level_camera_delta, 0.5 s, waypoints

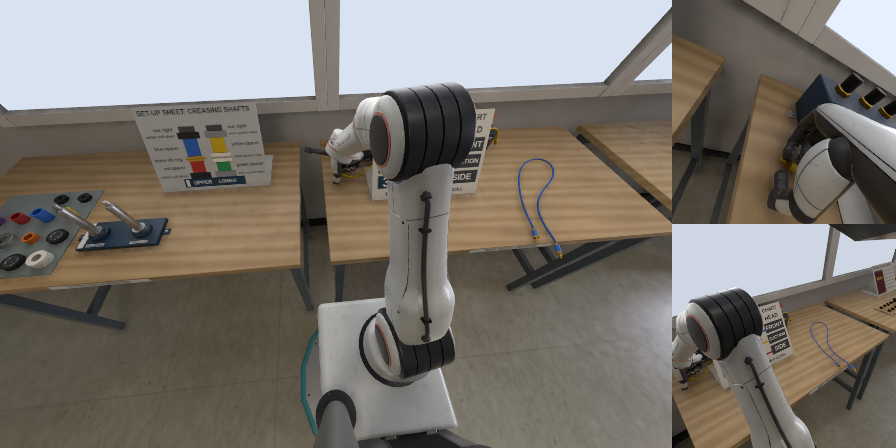R 13 673 698, -7 100 2, 24 0 97, 12, tips 25 43 155, 25 91 157, 9 62 105, -14 57 93, -30 56 81. Base. Camera 1518, 0 83 56, 100 0 0

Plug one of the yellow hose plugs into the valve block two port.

R508513498500500500501t500499500i500499500m500500500r500500501l501499503
